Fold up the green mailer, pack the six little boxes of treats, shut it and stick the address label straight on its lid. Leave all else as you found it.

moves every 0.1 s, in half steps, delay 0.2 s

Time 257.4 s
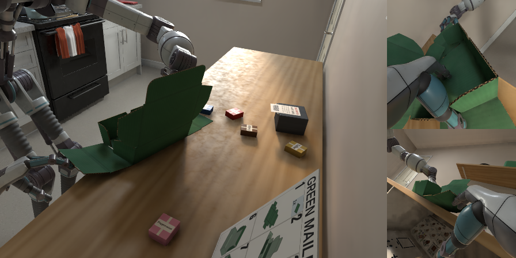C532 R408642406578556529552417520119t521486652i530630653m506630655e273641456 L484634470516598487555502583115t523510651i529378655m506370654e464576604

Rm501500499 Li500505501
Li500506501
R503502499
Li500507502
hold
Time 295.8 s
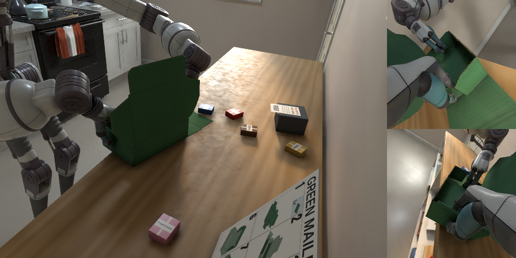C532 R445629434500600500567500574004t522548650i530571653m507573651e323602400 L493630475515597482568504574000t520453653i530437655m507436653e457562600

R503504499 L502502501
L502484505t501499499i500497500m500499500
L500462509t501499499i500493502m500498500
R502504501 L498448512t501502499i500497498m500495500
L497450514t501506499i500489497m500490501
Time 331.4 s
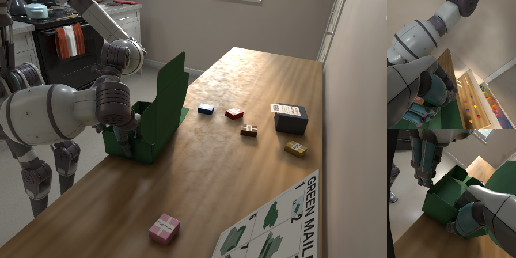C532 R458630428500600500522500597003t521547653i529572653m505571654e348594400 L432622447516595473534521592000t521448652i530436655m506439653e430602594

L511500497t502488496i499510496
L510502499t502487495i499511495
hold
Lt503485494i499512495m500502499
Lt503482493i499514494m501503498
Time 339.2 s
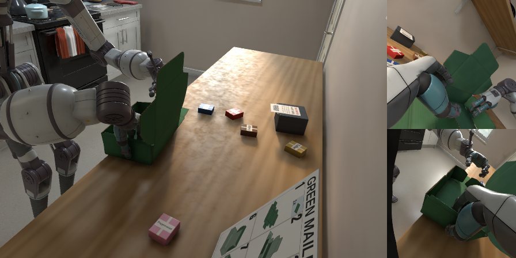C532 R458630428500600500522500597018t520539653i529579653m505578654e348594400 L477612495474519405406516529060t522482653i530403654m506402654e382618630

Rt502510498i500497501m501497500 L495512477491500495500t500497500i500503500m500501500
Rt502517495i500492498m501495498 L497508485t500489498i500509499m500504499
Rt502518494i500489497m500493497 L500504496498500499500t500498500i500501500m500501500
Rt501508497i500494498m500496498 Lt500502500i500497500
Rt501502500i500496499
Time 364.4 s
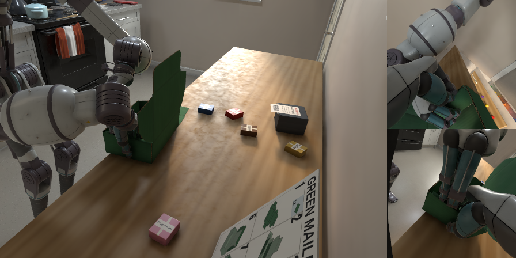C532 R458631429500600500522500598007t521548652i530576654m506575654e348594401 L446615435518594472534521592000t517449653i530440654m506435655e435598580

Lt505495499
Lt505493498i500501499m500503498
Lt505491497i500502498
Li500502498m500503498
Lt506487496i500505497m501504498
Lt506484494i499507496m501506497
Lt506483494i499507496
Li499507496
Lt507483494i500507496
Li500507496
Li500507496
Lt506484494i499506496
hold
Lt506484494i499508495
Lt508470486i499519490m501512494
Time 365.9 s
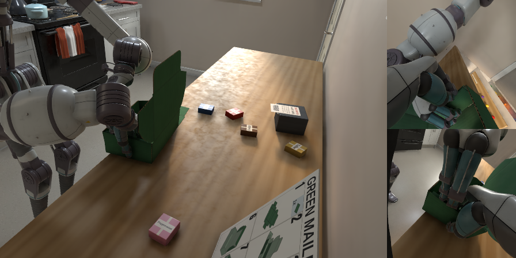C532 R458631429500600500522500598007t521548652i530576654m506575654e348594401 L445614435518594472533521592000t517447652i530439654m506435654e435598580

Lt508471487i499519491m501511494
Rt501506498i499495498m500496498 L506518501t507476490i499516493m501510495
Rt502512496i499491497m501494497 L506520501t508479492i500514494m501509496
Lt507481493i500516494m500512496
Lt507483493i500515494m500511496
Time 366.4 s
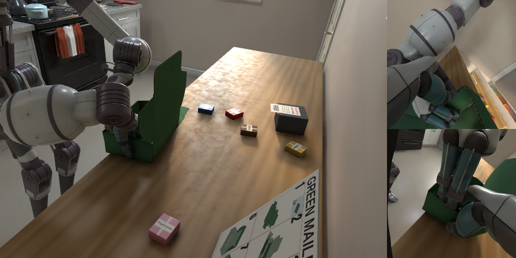C532 R458631429500600500522500598005t521549652i530576653m506574654e348594401 L445614435518594472534521592000t516445651i529438654m506435655e435598581

Lt507483494i500514495
Lt507483494
Rt501511496 L502522501t504503501i500498500m501500499
Li500495501m501499499
Li500495501
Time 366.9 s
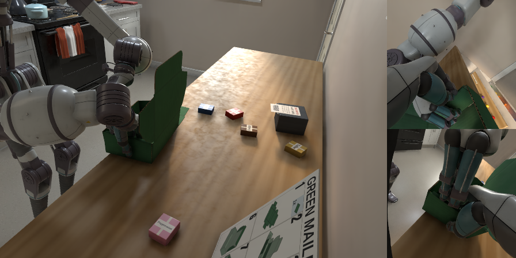C532 R458631429500600500522500598004t522550652i529575653m506574654e348594401 L446614435518594472533521592000t517448652i530441654m505436655e435598581

Lt505494499i500499500m500502499
Lt506490498i500501499m500504499
Lt505492498i500500499m500503499
Lt505499500i500496500m500501499
Lt505501501i500495501
Lt505498500i500496501
Lt505496499i500497500
Lt505498500i500496501
Lt505497499i500497500
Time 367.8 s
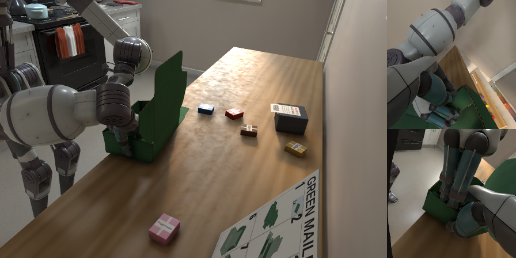C532 R458631429500600500522500598004t522550652i529575653m506574654e348594401 L446615435518594472533521592000t516449653i529441654m506436655e435598581

Lt505495499i500498500m500502499
hold
Lt505493498i500500499m501503499
Lt505494499i500499500m501502499
Lt507482494i500511496m501509497
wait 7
R502500496t501508497i500494498m500496498 Lt507479492i498512495m501509496
Rt500503499i500498499m500498499 Lt508469486i498519491m501512493
R502498496t500499500i500501500m500501500 Lt508468485i498519490m501513493
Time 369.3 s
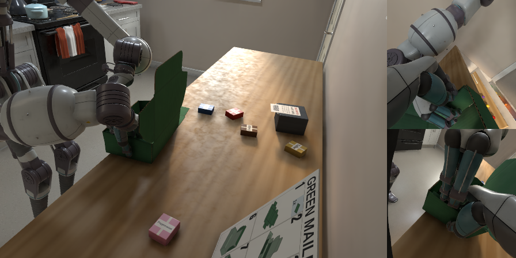C532 R458631429500600500522500598004t522550652i529575653m506574654e348594401 L446614435518594472533521592000t517448653i531442653m506437655e435598580

Lt509468485i499520490
R501500498t500499500 Li499520490
Rt500499500i500500499m500500499
Rt500497500i500502500m500502500
Rt500490501i500508501m500507500 L504520502
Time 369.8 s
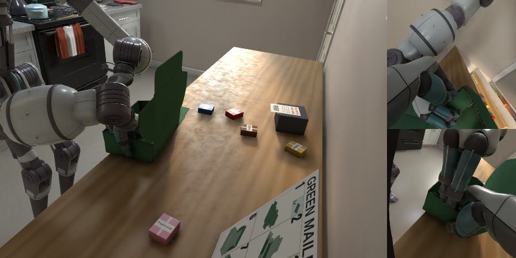C532 R458630428500600500522500597008t521548652i529578654m506576654e348594400 L446614435518594472533521592000t517447652i530441654m507436655e435598580

Rt500486501i500511501m500510500 L504512502
Rt500488501i500508500m500507500 L504502502
Ri500502500m500502500 L504494502
Ri500498500 L502486501
Rt500498500 L499488502t505499501i500498501m498500499
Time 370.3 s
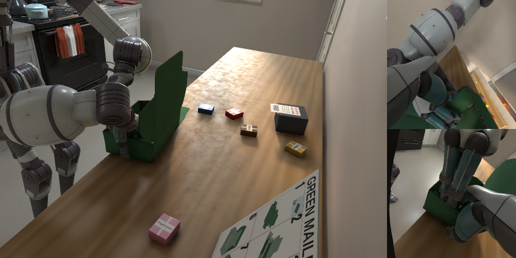C532 R458630428500600500522500597033t521534653i529588654m506586654e348594400 L446614435518595473533520592000t517447652i530442653m507436655e435598580

Ri500497500 L497496501i500496501
Lt505501501i500495501m499500499
hold
Lt505497499i500501499m501502498
Lt504488496i499507497m501505498
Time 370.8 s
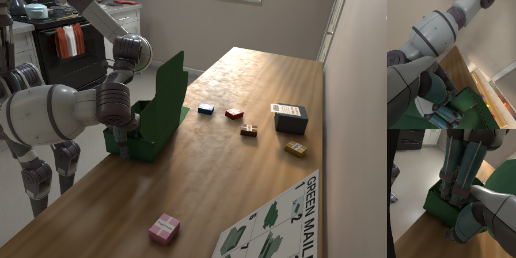C532 R458630428500600500522500597032t521532653i529585654m506585654e348594400 L446612435518594473533520592000t518449653i530436655m506435655e436597580

R500504500 Lt504483494i499510496m500506497
Lt505480492i499513494m500507496
R500504500 Lt505484494i499510496m500506497
Lt505484494i499511495
Lt505481493i499512495m501507497
Lt505483493i500512495m501506497
Lt505484494i500511496
hold
Lt505483493i498511495
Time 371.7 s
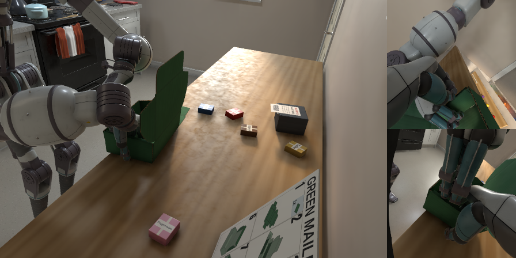C532 R458631428500600500522500597032t521532653i529585654m506585654e348594400 L446612435518594473533520592000t518446652i531437654m506436654e436597580

Lt505485494i498510495
Lt505483494i499511495
Lt506477491i499515494m501508496
Lt506476490i499516493
Lt505483494i499511495m500506497
Lt505485494i500510495
hold
Lt506482493i500512495
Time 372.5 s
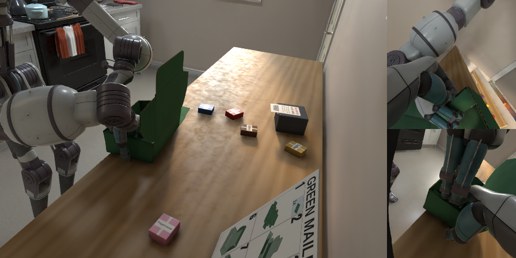C532 R458631428500600500522500597032t521532653i529585654m506585654e348594401 L446612435518594473533520592000t518446652i529437654m505436654e436597580

L500500500t507476490i500516493m501509496
Lt507475490i499517493
Lt506479491i498514494m501507496
Lt505486495i499510496m501505497
Lt506489496i502509497m501504498
Lt506486495i501511496m501506498
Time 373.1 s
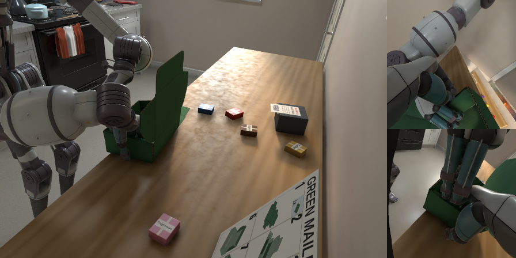C532 R458631428500600500522500597032t521532653i529585654m506585654e348594401 L446612435518594473533520592000t517446652i528437654m505436654e436597580

Lt506485494m501506497
Lt505487495i499509496m501505497
Li499508496m500505497
Lt506481492i499512494m500507496
Lt506476490i499516493m501509496
Lt507473488i499518492m501509495
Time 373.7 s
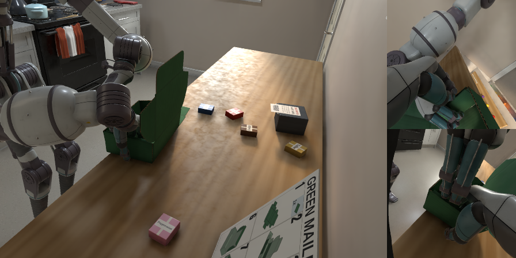C532 R458631428500600500522500597032t521532653i529585654m506585654e348594401 L446612435518594473533520592000t518446652i530437654m505436654e436597580

Lt507474489
Lt507477491i500515493m500508496
Lt507479492i501514494
Lt507484494i501511495m501506497
Lt506488496i501509497m501505498
Lt506486495i501510496m501505497
hold
Lt505488496i499508496m501505497
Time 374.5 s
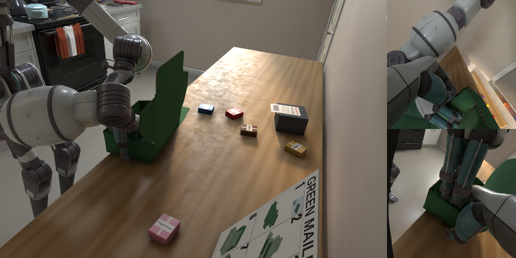C532 R458631428500600500522500597032t521532653i529585654m506585654e348594401 L446612435518594473533520592000t518446652i530438654m505436654e436597580

Lt505485494i499510495m501506497
Lt506483493i499512495
Lt506478491i499515494m501508496
Lt506477490i498516493m501509496
Lt506480492i498514494m501508496
Lt506482493i499512494m501507496
Lt506483494i499512495
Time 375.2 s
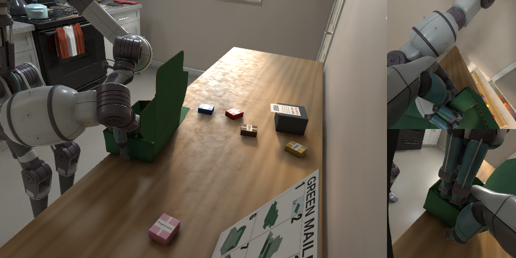C532 R458631428500600500522500597032t521532653i529585654m506585654e348594401 L446612435518594473533520592000t518445652i530438654m506436654e436597580

Lt506482493
Lt506481492i498513494
Lt506485494i500512495m500507497
Lt506484494
Lt506482493i500513494m501508496
Lt505485494i498511495m501506497
hold
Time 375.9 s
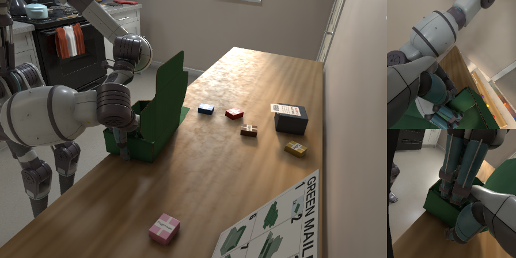C532 R458631428500600500522500597032t521532653i529585654m506585654e348594401 L446612435518594473533520592000t518445652i531438654m506436655e436597580

Lt506482493i498512495m501507496
Lt506481492i499514494m501508496
Li500514494
hold
R499500502t500502500i500498500m500498500 L499488515497500501500t506488496i500507497m500501498
R501500503500502500500t500504500i500496500m500496500 L495464543495502502500t503520505i501477505m499480504
R503498506 L496454569495504502500t500551504i501451504m499445502
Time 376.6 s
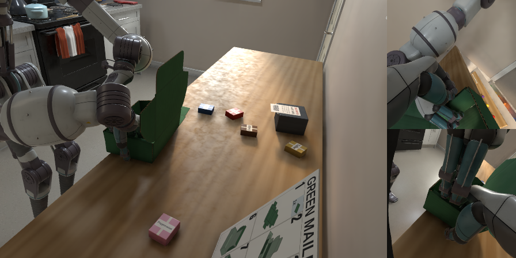C532 R458631428500600500522500597032t521532653i529584654m506585654e348594401 L446611436518594472533521592000t518445652i530437654m506435655e436597581

R505496507498502499500t500503500i500496500m500496500 L502462583494504503500t499563501i500441500m500441500
R503498506t500503500i500496500m500496500 L505478590495504504500t502549495i499458494m501461496
Ri500496500 L509486592495504504500t503525495i499479495m501484496
Rt500503500i500496500m500496500 L513490589494504503500
Rt500503500i500496500 L514496590494506503500
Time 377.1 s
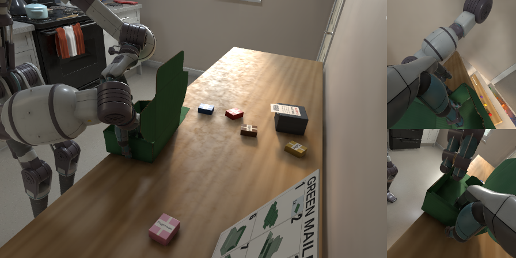C532 R459631429500600500524500597019t521538653i529577654m506578654e348594401 L447602459515593466536527589119t521512652i530374655m506371655e436594603

Rt500503500i500496500m500496500 L519500590495506504500m500499500
Rt500503500i500501500m500496500 L519502590495504504500
Rt500503500 L520506589494504506500
Rt500503500m500496500 L520508589495504504500
Rt500503500m500501500 L522508589494504503500
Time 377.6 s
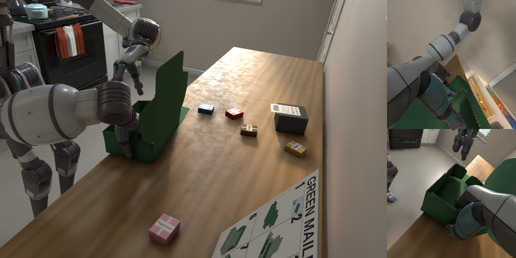C532 R459631429500600500524500597011t522542653i529576654m506573654e348594401 L451602483510591460539534586119t521514652i530371654m506370654e430589628

R501500498500498500500t500503500 L522508589494504503500
R501500498500494500500t500501500 L517510589493500505500
R503500499500492500500t500506498i500495498m500497499 L512508591490492506500
R504500500500490500500t501514495i500490497m500493498 L506512592487486507500
R503500499500490500500t502520492i500486495m500492497 L504516591484486507500
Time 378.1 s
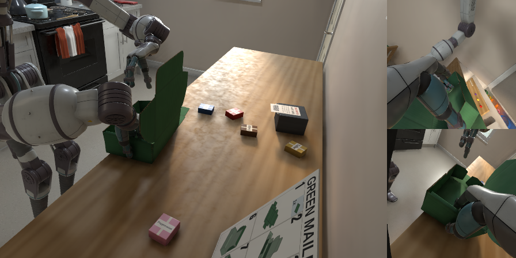C532 R459631429501600500520500598008t522545653i529575654m506573654e349594401 L455604505508588453537541583119t521514652i530371654m506370654e418581652

R503500499499492502500i500488496 L502522588484486507500
R503500499499492502500 L501524581485486506500e431464572
R503500499500492500500 L501526576487486507500
R501502498500494500500 L501530573487486507500
R501502498499494502500 L497534571487486507500
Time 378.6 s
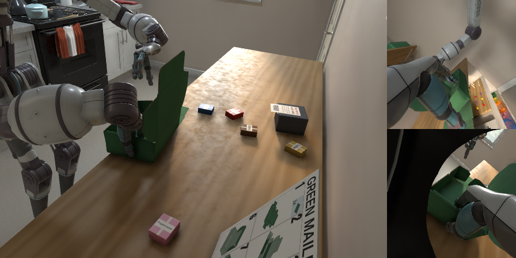C532 R460630429501600500512500599003t523548652i530573653m506570653e352593401 L456608527510581443524554581119t521514652i530371654m506370654e399573672

L494542572487486507500
R500498500 L494550572485486506500e408526518
L495558571485486506500
L497564567485484506500
L500572557484484507500
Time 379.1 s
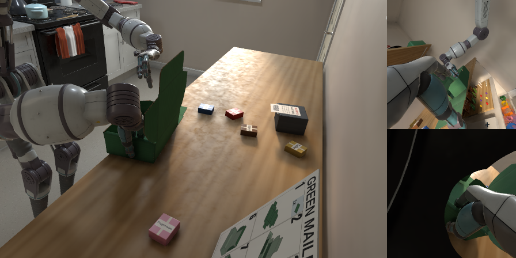C532 R460630429500600500510500599003t523548652i530573653m506570653e353592401 L455621548514573433509567574119t521514652i530371654m506370654e375578678

L503580548484484507500e425562466
L508588532487484507500
L509592516486484508500
L514592496484484507500e466576433
L518586480485484506500
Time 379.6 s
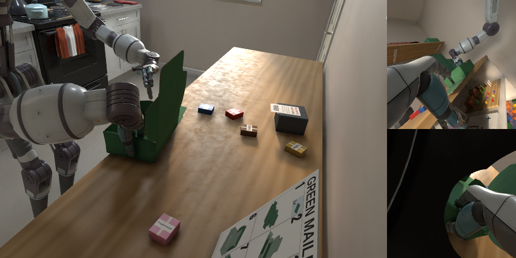C532 R460630429500600500510500599003t523548652i530573653m506570653e353592401 L457640557519564426495576565119t521514652i530371654m506370654e356595668

L522580464487484507500
L524574456487484507500e492566418
L518550464490490506500
Rt500517494m500494498 L507520483496494503500
hold
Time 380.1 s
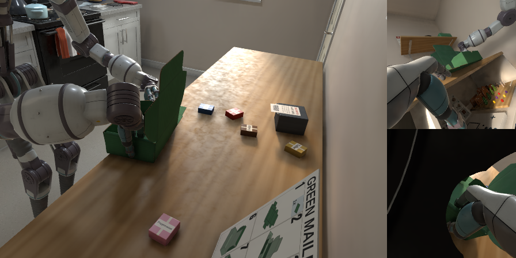C532 R460631429500600500510500600003t523548652i530573653m506570653e353592401 L462659548525555420483583552119t521514652i530371654m506370654e353613648

hold
L499500502
hold
hold
R500498500 L502500501
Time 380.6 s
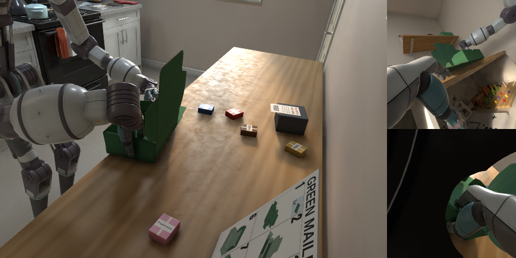C532 R460631429500600500510500600004t522547652i530573653m506570654e353592401 L462660548526555421482583553119t521514652i530371654m506370654e352613648

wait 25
Rt499517493m501494497
hold
hold
hold
hold
L500494504502502501500t500497501i500501500m500501500
L499470518513506505500t500490502i500504501m500504500
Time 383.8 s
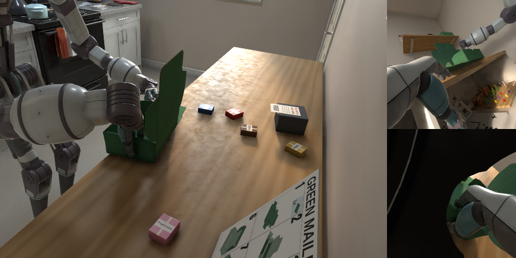C532 R460630429500600500510500600003t522547652i530573653m506570653e353592401 L463660548526555421482583553119t521514652i530371654m506370654e352613648

L499442531524510511500t500487501i500506500m500508500e542418598
L498424533529514514500t500487500i500506499m500510500
L498420524529516514500t500489500i500507499m500511500
L502420505530514512500t500490500i500508499m500510500e595374589
L506422485530514512500t500489500i500509500m500510500
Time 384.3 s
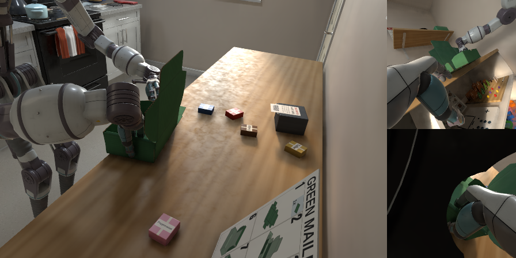C532 R460630429500600500510500600003t522547652i530573653m506570653e353592401 L462648554515570430481571568098t522499653i530381655m506380654e364592670

R501500498 L510430465527514513500t500489500i500510500m500510500e613396535
L515440451525514512500t500495500i500510500m500511500e603434504
R498500499 L516454445525512512500t500497500i500510500m500510500e588470482
R495502502 L516464445524510511500t500498500i500505500m500505500e576502466
R494496503 L518468439522512510500t500501500i500501500m500500501e565528452
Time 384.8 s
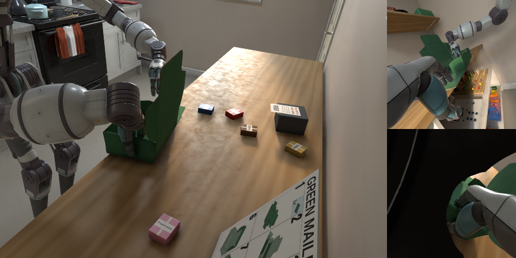C532 R460630429500600500510500600003t522547652i530573653m506570653e353592401 L463630548499587451484548586068t521485653i530397654m506397654e392569677

R491500504 L519474433524512511500t500494500i500504500m500502500e566552429
R492496502 L522474430523508513500t500499500i500502500e563560418
R489502503 L518486446513492514500t500495500i500503500
R491502504 L514494467500476516500t500501500i500499500
L511496481496468516500
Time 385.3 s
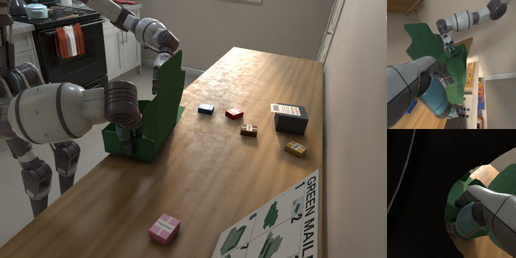C532 R458630430500600500510500599003t522547652i530573653m506570653e351593401 L468624532485594471487528595059t521482653i530402655m506401654e408580661

R496498503 L507498483494468515500i500499500
L507498479492468514500
L510500478493468517500
L510502478493468517500
L507502479494468515500
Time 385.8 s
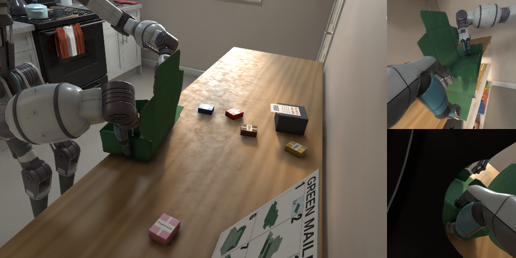C532 R457630430500600500510500599003t522547652i530573653m506570653e350593401 L470623525480591462457527586060t521482653i530402655m506402654e406582661

L505500478494468515500
L507498479494468515500
L505502478494468515500
L505504478494468515500
L505504475494468515500
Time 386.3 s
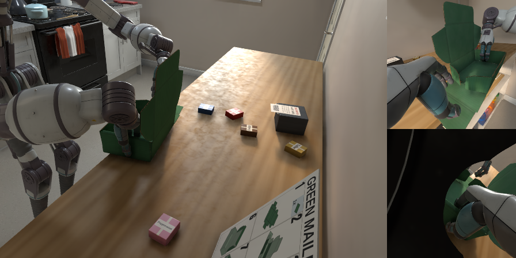C532 R457630430500600500510500599003t522547652i530573653m506570653e350593401 L473623519479585452430522568060t521482653i530402655m506402654e402588658

L504504477494468515500
L504504477496468516500
L502506476496468516500
L500508475496468516500
L499508477496468516500
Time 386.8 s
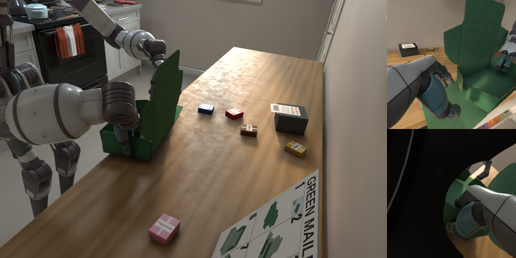C532 R457630430500600500510500599003t522547652i530573653m506570653e350593401 L474623512482579441411512544060t521482653i530402655m506402654e394602648

L496508477495468513500
L494508481495472513500
L495508488498482508500
hold
hold
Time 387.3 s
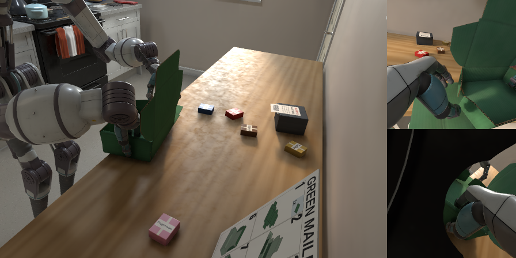C532 R457630430500600500510500600003t522547652i530573653m506570653e350593401 L474625506489574433402500517060t521482653i530402655m506402654e384615634

L498502499
L495500488
L493500476
L493500471
L493500471
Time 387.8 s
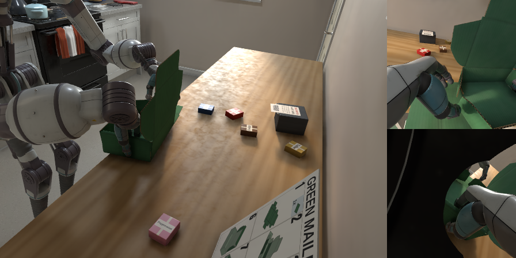C532 R457630430500600500510500600003t522547652i530573653m506570653e350593401 L473625504490574433401501516060t521482653i530402655m506402654e383617632

L492500473
L490500472
L491500470
L491500470
L491500470
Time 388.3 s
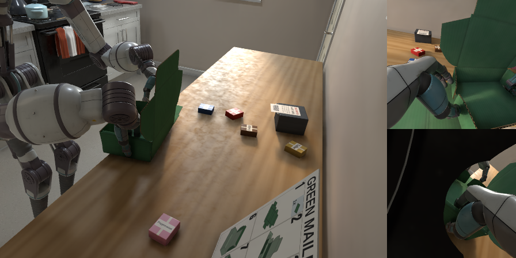C532 R457630430500600500510500600004t522547652i530573653m506570653e350593401 L471625496490574434401501516060t521482653i530402655m506402654e384620625

L493500471
L493500471
L493500471
L491500470500498500500
L492500473
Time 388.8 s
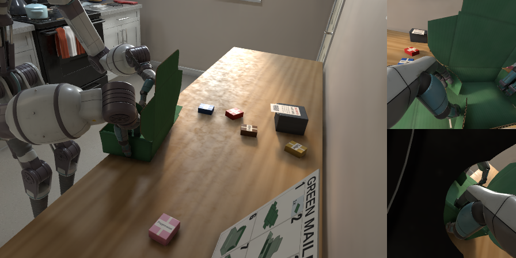C532 R457630430500600500510500600004t522547652i530573653m506570653e350593401 L469625488490574434401501516060t521482653i530402655m506402654e384623618

L496500482
hold
hold
hold
L505500521
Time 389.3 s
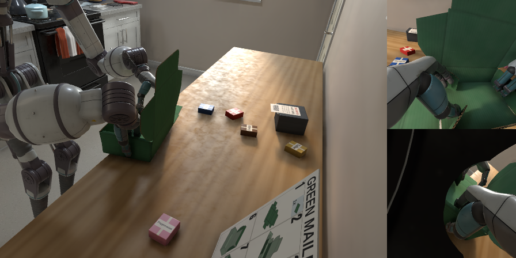C532 R457630430500600500510500600004t522547652i530573653m506570653e350593401 L468625484490574433401501515060t521482653i530402655m506402654e383624613

L509498542
L512498552
L512500552
L511500550
L511498550
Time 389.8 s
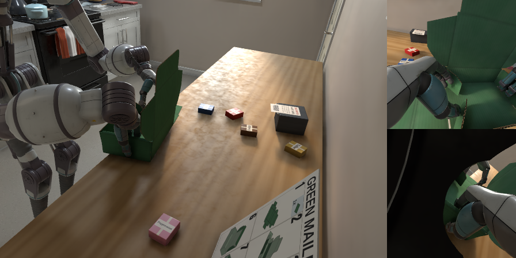C532 R457630430500600500510500600004t522547652i530573653m506570653e350593401 L470625493490574433401501515060t521482653i530402655m506402654e383621622

L511498551
L510500549
L507500529
hold
L500502500
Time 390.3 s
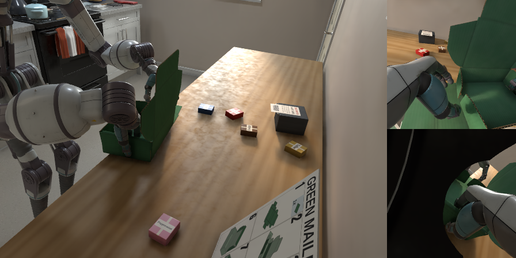C532 R457630430500600500510500600004t522547652i530573653m506570653e350593401 L473625506491574433401501515060t521482653i530402655m506402654e382617633

hold
L499500502500502500500t500502500i500498500m500498500
L497498514503514495500t500505500i500495500m500495500
L494496528507524488500t500508500i500492500m500492500
L494494536507530483500t500510500i500490500m500490500
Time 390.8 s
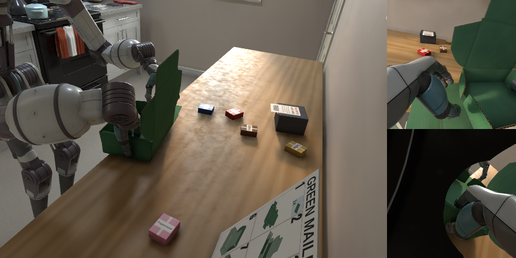C532 R457630430500600500510500600004t522547652i530573653m506570653e350593401 L473625506489574434401501517062t521483653i530401655m506401654e383615636

L494494536507532483500t500511500i500489500m500489500
L495494534507532483500t500512500i500489500m500489500
L493494533507532483500t500511500i500490500m500489500e540422568
L492494535507532483500t500511500i500491500m500489500
L493492537507532483500t500510499i500494500m500489500
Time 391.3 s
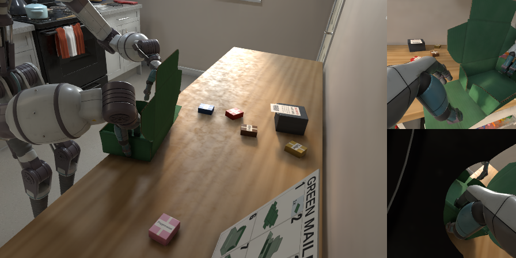C532 R457630430500600500510500600004t522547652i530573653m506570653e350593401 L471624516484581443411513544095t521500653i530384655m506384654e393598654

L492496535507532483500t500509499i500495500m500491500
L495494534507532483500i500494499
L492494535506532485500i500495499
L492492535506532485500
L492494535507532483500
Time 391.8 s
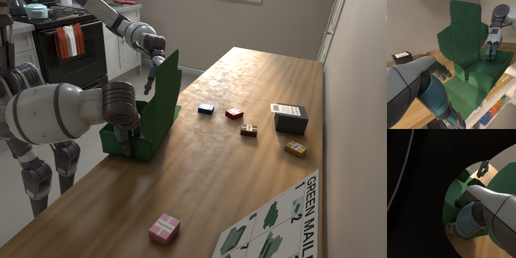C532 R457630430500600500510500600004t522547652i530573653m506570653e350593401 L469623525483587454431523568119t521513652i530372654m506370655e401579667

L492494535507532483500
L492494535506532485500
L492498535506528485500
Rt500517494m500493497 L492510539499518486500
L493524546489506487500
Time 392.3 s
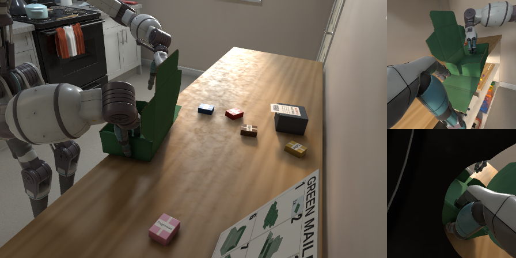C532 R457630430500600500510500600004t522547652i530573653m506570653e350593401 L467621535486592464457527586119t521514651i530370653m506370655e403568672

L494532549482500488500
L495534547482498488500
L494538545482498488500
L495540543482498488500
L495542543483500489500
